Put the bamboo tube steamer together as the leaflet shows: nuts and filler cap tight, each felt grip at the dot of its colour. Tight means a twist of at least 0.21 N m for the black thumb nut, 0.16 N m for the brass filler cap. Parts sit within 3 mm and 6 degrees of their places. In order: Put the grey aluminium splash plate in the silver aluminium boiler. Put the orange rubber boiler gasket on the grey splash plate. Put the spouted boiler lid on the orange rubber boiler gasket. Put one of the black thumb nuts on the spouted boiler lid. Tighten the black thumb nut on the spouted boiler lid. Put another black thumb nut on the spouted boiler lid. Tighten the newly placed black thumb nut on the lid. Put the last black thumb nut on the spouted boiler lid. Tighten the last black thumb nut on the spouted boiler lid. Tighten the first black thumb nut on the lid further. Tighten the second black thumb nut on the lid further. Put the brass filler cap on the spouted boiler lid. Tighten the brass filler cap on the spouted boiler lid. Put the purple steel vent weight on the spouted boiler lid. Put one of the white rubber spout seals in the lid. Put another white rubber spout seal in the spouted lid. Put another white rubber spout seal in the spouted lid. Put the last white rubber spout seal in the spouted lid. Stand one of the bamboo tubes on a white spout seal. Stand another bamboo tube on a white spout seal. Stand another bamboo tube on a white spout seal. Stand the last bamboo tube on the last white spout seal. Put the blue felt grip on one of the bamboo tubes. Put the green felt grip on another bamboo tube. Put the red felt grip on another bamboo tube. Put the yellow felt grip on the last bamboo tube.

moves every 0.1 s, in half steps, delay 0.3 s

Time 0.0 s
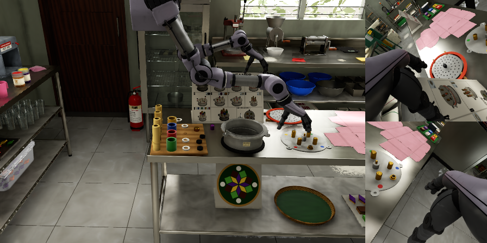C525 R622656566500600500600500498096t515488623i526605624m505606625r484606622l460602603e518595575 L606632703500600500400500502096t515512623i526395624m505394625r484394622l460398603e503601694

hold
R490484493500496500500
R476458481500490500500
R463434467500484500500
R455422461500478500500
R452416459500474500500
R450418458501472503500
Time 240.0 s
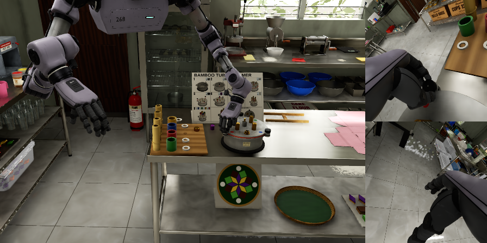C525 R434598453500600500589500455096t515488623i526605624m505606625r484606622l460602603e372591519 L552673594501600500564500577021t516472624i522434625m505437624r488457556l472460551e534577667

L498500499500544500500
L500500500500546500500
L500500500502546501500t498472489i499517495m500508497
L499500502502542501500
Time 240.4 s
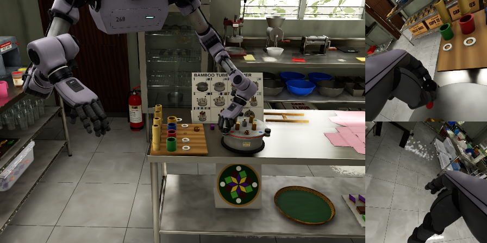C525 R434598452500600500589500455096t515488623i526605624m505606625r484606622l460602603e372591519 L552673594501600499587500550021t518471624i522434625m505438624r488457556l472460551e535583659

L499500502500532500500
L498500504502524501500
L497500505503518499500i499519493m500506497
L497500505503516499500
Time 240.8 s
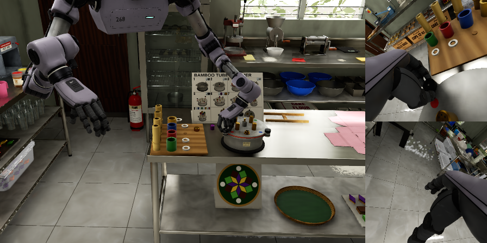C525 R433598452500600500589500455096t515488623i526605624m505606625r484606622l460602603e372591519 L553673593500600499597500524019t513469623i522432626m505439624r488457556l472460551e534587653

L496500507503514499500
L499500511502514501500t506476491i499519493m500504498
L499500511t508474490i498522493m500506498
L499500511503504499500
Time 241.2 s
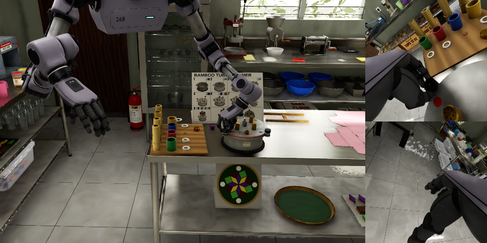C525 R433598452500600500589500455096t515488623i526605624m505606625r484606622l460602603e372591519 L552673593500600499599500513015t509467622i522433625m505441623r488457556l472460551e532590650

hold
Lt509474490m500504499
Lt507480493i499517495m500503499
L499502511503498499500t502493498i500506498m500501499
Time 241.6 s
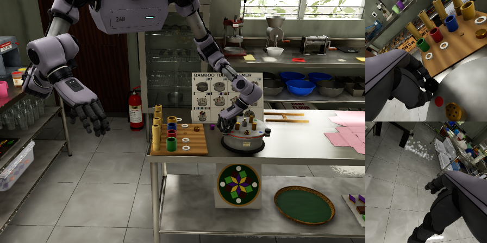C525 R433598452500600500589500455096t515488623i526605624m505606625r484606622l460602603e372591519 L552672593500600499600500508015t511468623i522433626m505442623r488457556l472460551e532590649

L499502511503496499500t499500500i500499500m500500499
L499500511502494501500t499500500m500499500
L500500509502494501500t500500499i500499500m500499500
L501500507503494499500t501500500i500499500m500499500
L499500506503486499500t501502500i500497500m500497500
L499500506501454498500t503507500i501494499m500491500r500501503l500501502
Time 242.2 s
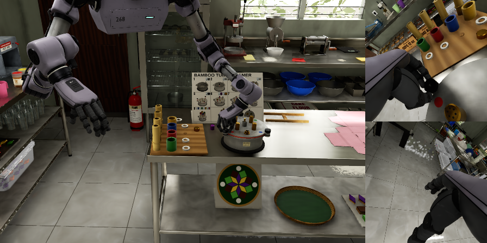C525 R433598452500600500589500455096t515488623i526605624m505606625r484606622l460602603e372591519 L552672593500600499599500511018t509470623i522432626m505441623r488457556l472460551e532590649

L499502506500420500500t505512501i501493500m500485501r500502506l500501504
L500500504500402500500t507512501i500496500r500503507l500501504
L502500501500396500500t504506501i500499500m500494501r500501506l500501505
L500500500498394499500t501500500i500501500m500499501l500501504
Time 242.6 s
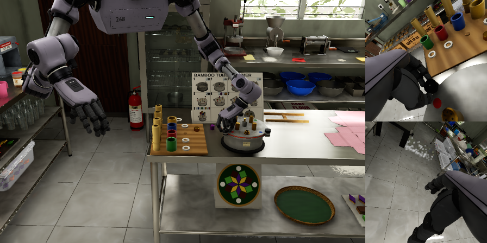C525 R433598452500600500589500455096t515488623i526605624m505606625r484606622l460602603e372591519 L552672594501600500595499532028t510474623i523428625m505435623r488458558l472460552e534585657

L499500502498396499500r500500503l500501503
L499500502498398499500l500501502
L500498500498400499500
L498498499496404498500
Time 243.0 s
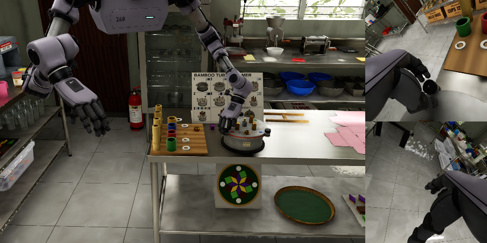C525 R434598452500600500589500455096t515488623i526605624m505606625r484606622l460602603e372591519 L552673594501600501549498587042t515482624i523425625m505425625r489459565l473462558e531576670

L498498499496408498500
L496500500496430498500
hold
L501498498499492497500
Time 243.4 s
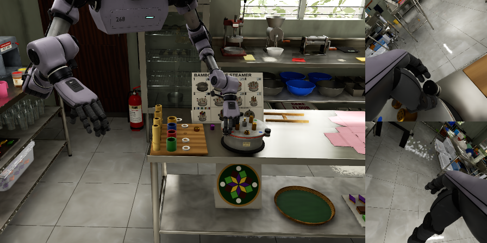C525 R433598452500600500589500455096t515488623i526605624m505606625r484606622l460602603e372591519 L553672594499600502490498599040t515481624i523426626m505426625r489460566l473462559e517578674

hold
L498500499
Lt500501501i500501500
Lt500497501i500504500m500504500
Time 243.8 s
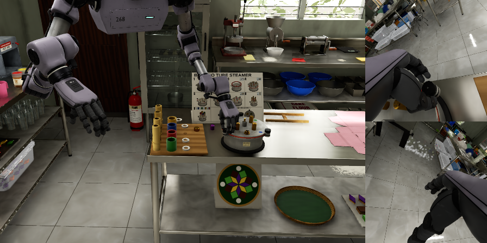C525 R433598453500600500589500455096t515488623i526605624m505606625r484606622l460602603e372591519 L552672594500600500460500592040t515481624i523426626m505426625r489460566l473462559e505581673

L502500501500502500500t500493500i499506500m500505500
L502500501500504500500t500494500m500505500
L502500501500506500500t500494500i499506500m500505500
L502500501500524500500t500501500m500505500
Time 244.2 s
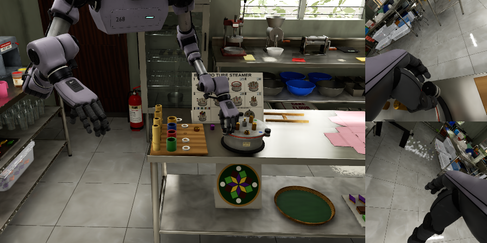C525 R433598452500600500589500455096t515488623i526605624m505606625r484606622l460602603e372591519 L552672594500600500460500592037t515480625i523428626m505427625r489460566l473462559e505581673

L502500501500552500500t500495498i500502499m500501499
L503500499500572500500t501488497i500504498m500503498r500500497l500500498
L501500498500578500500t501484496i500506498m500504498
L499498497499558502500t501480494i499510497m500507497r500500497l500500497
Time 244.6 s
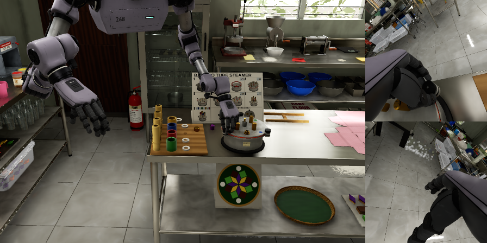C525 R433598452500600500589500455096t515488623i526605624m505606625r484606622l460602603e372591519 L552673594500600500472500596027t515476625i522434626m505434625r489460566l473462559e512579674

L500496496499528502500t501478493i499512496m500507497r500500497
Lt499478493i499513496m500508497r500500497l500500498
L500500500500500500500t498479494r500500497l500500498
L500500500t498479493m500507498r500500497l500500498
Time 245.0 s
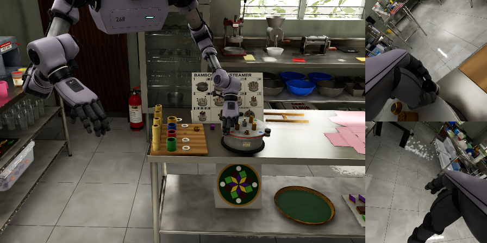C525 R434599453500600500589500455096t515488623i526605624m505606625r484606622l460602603e372591519 L552673595501600500517499599022t517472624i522434625m505436624r489460563l473462557e525575673

Ll500499498
Lr500499497l500499498
hold
Lt498479493m500508497l500499498
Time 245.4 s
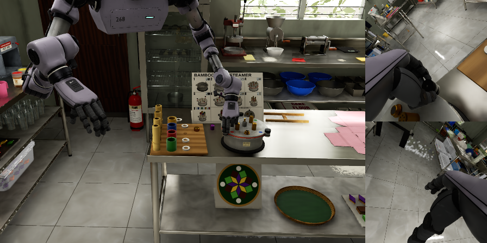C525 R433598452500600500589500455096t515488623i526605624m505606625r484606622l460602603e372591519 L552673595501600501517499598022t517472624i522434625m505436624r489460559l473462554e525575673

L500500500499502502500t498474490i499516495m500511495r500499499
L500498500499504502500t498473490r500498499
L500498500499506502500l500499499
L498500499500508500500
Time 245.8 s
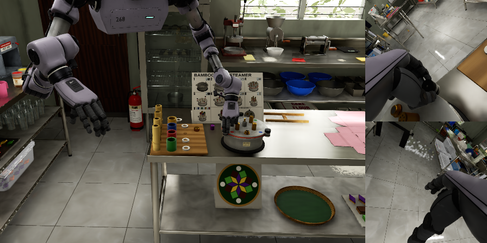C525 R433598453500600500589500455096t515488623i526605624m505606625r484606622l460602603e372591519 L552673595501600500517499599021t517472624i522434625m505436624r488459557l473461552e526575673

L500500500500520500500
L500498500500534500500
L500498500500544500500
L497500501499544502500
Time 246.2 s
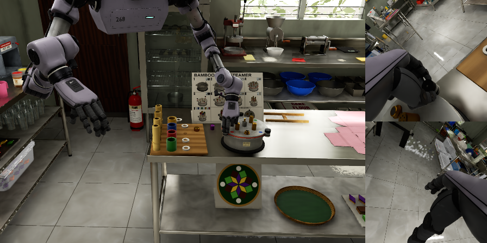C525 R433598453500600500589500455096t515488623i526605624m505606625r484606622l460602603e372591519 L552673595500600500521500598021t517472624i522434625m505436624r488457556l472460551e528575672

L495500502501546503500
L495500502502544501500
L493500505502544501500t505476491i499518494m500506497
L492500507501544503500t506473490i498521493m500507498
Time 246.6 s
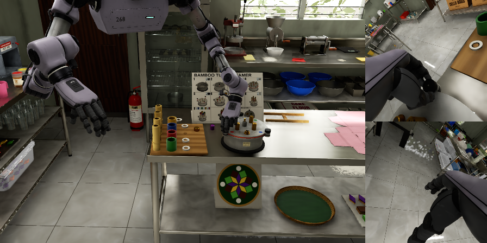C525 R434598452500600500589500455096t515488623i526605624m505606625r484606622l460602603e372591519 L553673594501600499545500589020t514471624i522433625m505438623r488457556l472460551e532575669

L491500509501546503500
L490502511504546502500t507475491i498523493
L491502513504544502500t509475491i498524492m500504499
L491502513504544502500
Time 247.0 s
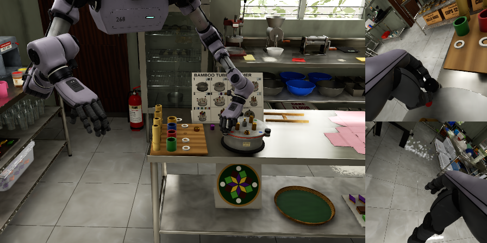C525 R434598452500600500589500455096t515488623i526605624m505606625r484606622l460602603e372591519 L553673593501600499571500571015t511468623i522433625m505442622r488457556l472460551e535579664

L493504514504544502500
L492504516504546500500t508475491i498520494m500501500
L492504519504546500500t509480492i499518494m500498501
L496502520504544500500t509485495i499516495m500499500
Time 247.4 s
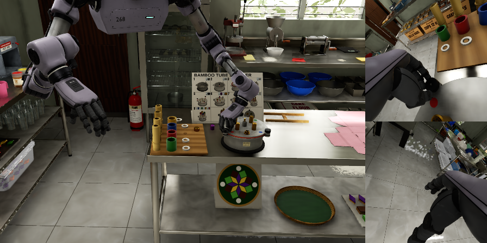C525 R434598452500600500589500455096t515488623i526605624m505606625r484606622l460602603e372591519 L553672592500600498591501542012t511467623i522434626m505447622r488457556l472460551e535585656

L495504522506530501500t508487496i499516495m500499500
Lt507487496
Li499515495
L499504524504502500500t503484494i499514496m500499501
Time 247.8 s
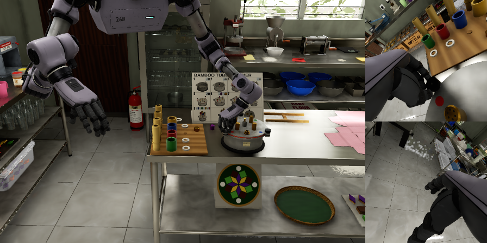C525 R434598452500600500589500455096t515488623i526605624m505606625r484606622l460602603e372591519 L553672592500600497599500516010t512465623i522434626m505446622r488457556l472460551e533589650

Lt503483494
Lt504482494i499515496
Lt505484495i499514496m500501499
L498504517504498500500t503493498i499506498m500501499
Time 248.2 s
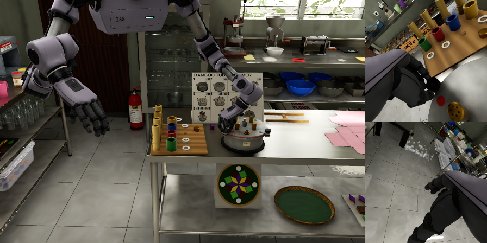C525 R433598452500600500589500455096t515488623i526605624m505606625r484606622l460602603e372591519 L552672592500600498599501510012t513467624i522434626m505446622r488457556l472460551e532590649

L495502518t502500500i500501500
L495502518504496500500t502501500i500499500m500499500
L498502517503494499500t502500500
L498502517503494499500t502500500i500499500m500498500
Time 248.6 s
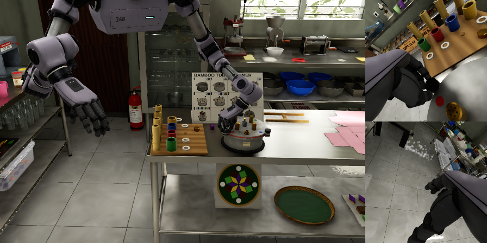C525 R433598452500600500589500455096t515488623i526605624m505606625r484606622l460602603e372591519 L552672592499600498599501511013t510468623i522433626m505445622r488457556l472460551e532590649

L498502517504492500500t502501500i500498500m500497501
L496504516504462500500t503505500i500495499m500490501r500501502l500501502
L496504516504426500500t504510500i501494499m500483502r500501505l500501504
L499502511502404501500t505512500m500480502r500501505l500501504
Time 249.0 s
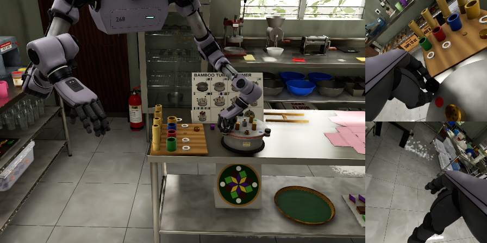C525 R434598452500600500589500455096t515488623i526605624m505606625r484606622l460602603e372591519 L552672593500600498599500514017t511470624i522431627m505444622r488457556l472460551e533589651

L501500503500396500500t504511500m500483502r500501505l500501505
L502498501498398499500t501503500m500495501r500501505l500501504
L501500503498398499500t499498501m500503501r500501504l500501504
L499500502498398499500m500505500r500501503
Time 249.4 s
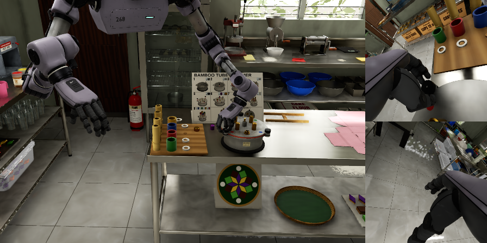C525 R434598453500600500589500455096t515488623i526605624m505606625r484606622l460602603e372591519 L552673595500600501579499562041t515481624i523425626m505425624r488458560l473461555e535579664

L498500499498400499500t499498500i500501500m500503500
L498498499496408498500
L499498497496412498500
L496500498499426497500
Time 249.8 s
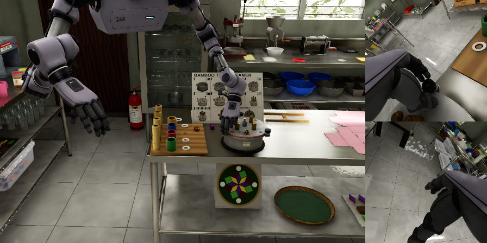C525 R433598453500600500589500455096t515488623i526605624m505606625r484606622l460602603e372591519 L552673595499600501518499598041t515481625i523425626m505425625r489460565l473462559e524575674

L496500498499456497500
hold
hold
hold
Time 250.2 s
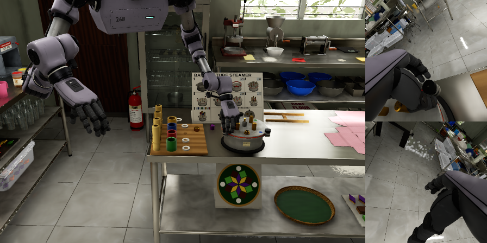C525 R433598452500600500589500455096t515488623i526605624m505606625r484606622l460602603e372591519 L552673595499600500467499594040t515481624i523426626m505425625r489460566l473462559e508580674

hold
L500500500500502500500i500502500m500501500
L500500500500504500500t500496500i499506500m500505500
L500500500500506500500t500493500
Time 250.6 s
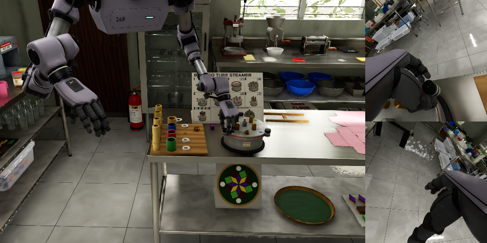C525 R433598452500600500589500455096t515488623i526605624m505606625r484606622l460602603e372591519 L552672595500600500461500592040t515481624i523426626m505425625r489460566l473462559e505581674

L502500501500510500500t500491500i499506500m500505500
L502500501500534500500t500496500i500504500m500505500
L500500500500560500500t500497500m500505500
L503500499500574500500t501493498i500506498m500503498l500500499
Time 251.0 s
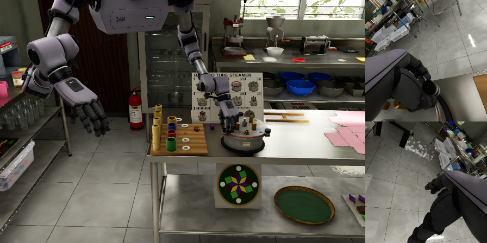C525 R433598452500600500589500455096t515488623i526605624m505606625r484606622l460602603e372591519 L552673595500600500464500593031t515477624i522431626m505430625r489460566l473462559e507580674

L500500500499572502500t502483495i499511497m500506497r500500497l500500497
L500498500499548502500t502478493i499513496m500509496
Lt501482495i499511497m500507498r500500497
L499498497t500485495r500500497l500500498
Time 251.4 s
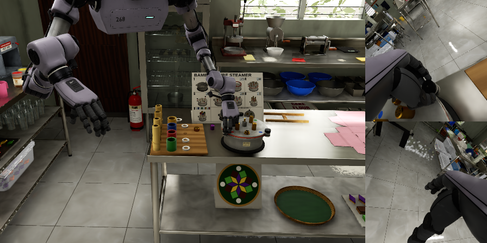C525 R433598452500600500589500455096t515488623i526605624m505606625r484606622l460602603e372591519 L552673595501600500504500600022t515472624i522434625m505435624r489460566l473462559e523576674

Lt500487496i499509497m500505498l500500498
L499500497500502500500t500485495i499510497m500506498r500500497l500500498
L500500500500504500500t501474491i499515495m500510496r500499497l500499498
L500500500500506500500t501471489i499516495m500511496l500499498
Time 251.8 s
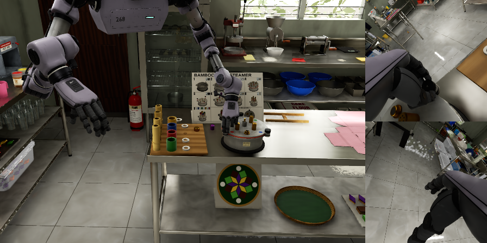C525 R433598453500600500589500455096t515488623i526605624m505606625r484606622l460602603e372591519 L552673595500600500518500598020t517471624i522435625m505436624r489460561l473462556e526575673

L500500500500506500500i499517495r500499498l500499498
L501498498500508500500r500499498l500499498
L501498498500522500500
L501500498500536500500
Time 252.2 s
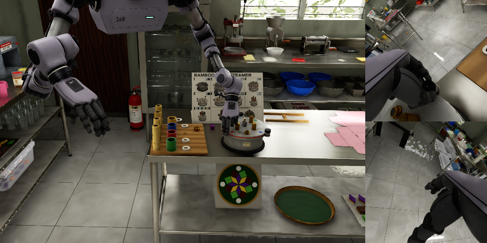C525 R433598453500600500589500455096t515488623i526605624m505606625r484606622l460602603e372591519 L552673595500600500521500598021t517471624i522435625m505436624r488459558l473461553e527575673

L500500500500544500500
L498500499502542501500t497470489i499518494r500499499l500499499
L496500500501534503500
L495500502501522503500
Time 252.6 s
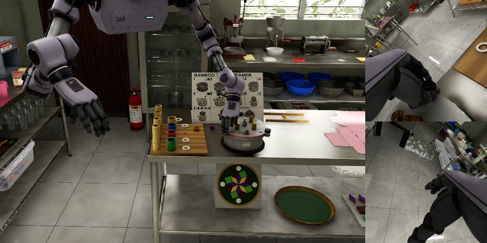C525 R434598453500600500589500455096t515488623i526605624m505606625r484606622l460602603e372591519 L553673594501600500537500593021t519472624i522434626m505437624r488458556l472460551e532575670

L496500503500518500500
L496500503500516500500
L496502503502516501500
L497502501502514501500
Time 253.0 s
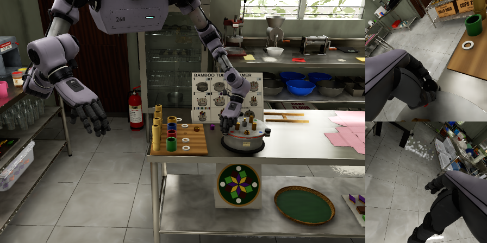C525 R434598452500600500589500455096t515488623i526605624m505606625r484606622l460602603e372591519 L553673594500600500555500583021t517472624i522434626m505439624r488457556l472460551e534576668

L497500501500516500500
L497500501500516500500
L497500501500516500500
L497500501500516500500
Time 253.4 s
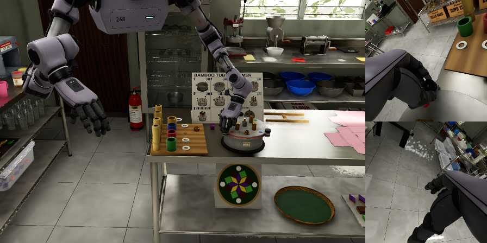C525 R434598452500600500589500455096t515488623i526605624m505606625r484606622l460602603e372591519 L553673594500600500563500577020t517471624i522434626m505438624r488457555l472460551e534577666

L497502501502516501500
L497502501502516501500t497471488i499519493m500508496
L496500503500516500500
L495500504500516500500
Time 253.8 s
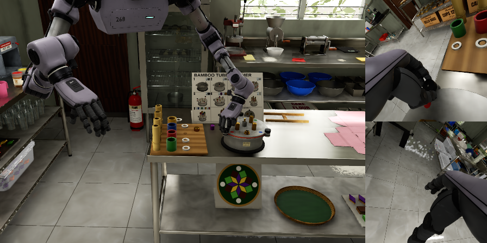C525 R434598452500600500589500455096t515488623i526605624m505606625r484606622l460602603e372591519 L553673594500600499572500569020t518471624i522434626m505438624r488457555l472460551e535579664

L495500504502516501500
L495500504502516501500
L495502504502516501500t504472489i498521493m500506498
L495502504502518501500
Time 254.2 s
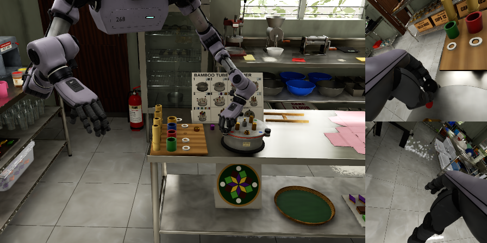C525 R434598452500600500589500455096t515488623i526605624m505606625r484606622l460602603e372591519 L553673594500600499578500563019t512470624i522433626m505439623r488457555l472460551e535580662

L494500508502528501500t509475490
L494500508502538501500
L494502511502542501500t510475490i498521492
L493502512502544501500
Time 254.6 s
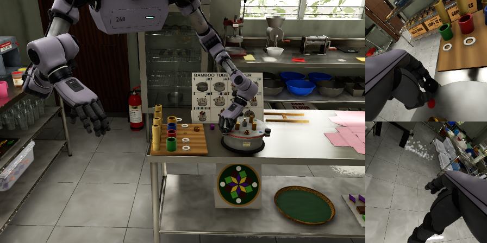C525 R434598452500600500589500455096t515488623i526605624m505606625r484606622l460602603e372591519 L553673593500600499585500553015t509467622i522434626m505441623r488457555l472460551e535582659

L493502512503546499500i498522492m500501499
L493502514504542500500
L494502515504528500500t504473489i498523492m500499501
hold
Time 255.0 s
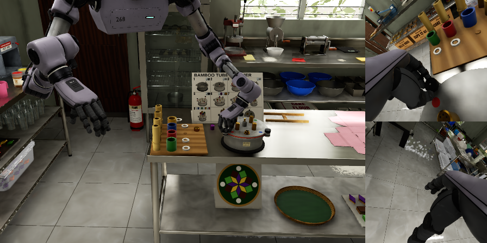C525 R434598452500600500589500455096t515488623i526605624m505606625r484606622l460602603e372591519 L553673593500600498596500528016t514469623i522433626m505443622r488457555l472460551e534587653

hold
hold
L498500504500500500500
hold
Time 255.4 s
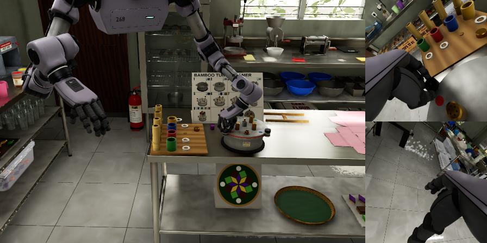C525 R434598452500600500589500455096t515488623i526605624m505606625r484606622l460602603e372591519 L553672593500600498600500508017t516469624i522432626m505443623r488457555l472460551e532590649

hold
Lt507473489i498525491m500508496
L499500502500500500500
hold
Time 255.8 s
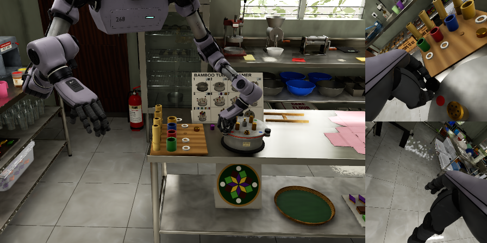C525 R433598452500600500589500455096t515488623i526605624m505606625r484606622l460602603e372591519 L552672592500600498600500508014t513467623i522433626m505443623r488457555l472460551e532591649

hold
Li498525491m500501500
Lt506475491i498522493
L500502513503498499500t503488496i499511497
